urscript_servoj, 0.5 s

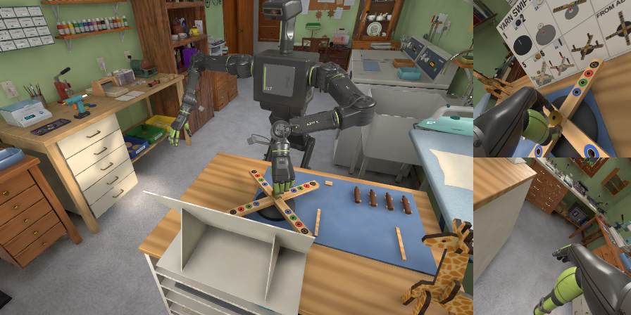R joints 63 91 -92 117 -134 34 -130, 396 -415 862, 0 0 -100, 100 0 0, 96, tips 15 -12 123, 21 106 124, 4 106 125, -13 107 122, -28 104 102. L joints 82 39 -94 91 46 -79 91, 584 228 917, 0 0 -100, -85 -53 0, 16, tips 16 -25 124, 15 -69 125, 7 -44 69, -10 -42 62, -21 -40 55. Torso joints 441. Base. Camera 1193 465 1503, -69 -46 -56, -54 84 -3
servoj([1.0941, 1.5930, -1.6063, 2.0348, -2.3457, 0.5950, -2.2724]) # right
rq_move(0) # right
set_thumb([0.015, -0.012, 0.123]) # right
set_index([0.021, 0.106, 0.124]) # right
set_middle([0.004, 0.106, 0.125]) # right
set_ring([-0.013, 0.107, 0.122]) # right
set_little([-0.028, 0.104, 0.102]) # right
servoj([1.4310, 0.6857, -1.6437, 1.5936, 0.8033, -1.3863, 1.5929]) # left
rq_move(212) # left
set_thumb([0.016, -0.025, 0.124]) # left
set_index([0.015, -0.069, 0.125]) # left
set_middle([0.007, -0.044, 0.069]) # left
set_ring([-0.010, -0.042, 0.062]) # left
set_little([-0.021, -0.040, 0.055]) # left
set_torso([0.441])
set_base([0.000, 0.000, 0.0000])

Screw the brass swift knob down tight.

servoj([1.0943, 1.5924, -1.6061, 2.0349, -2.3459, 0.5959, -2.2721]) # right
servoj([1.4310, 0.6857, -1.6435, 1.5927, 0.8032, -1.3855, 1.5924]) # left
rq_move(255) # left
set_thumb([0.010, -0.039, 0.122]) # left
set_index([0.021, -0.057, 0.123]) # left
set_middle([0.007, -0.045, 0.068]) # left
set_base([0.000, 0.000, 0.0002])
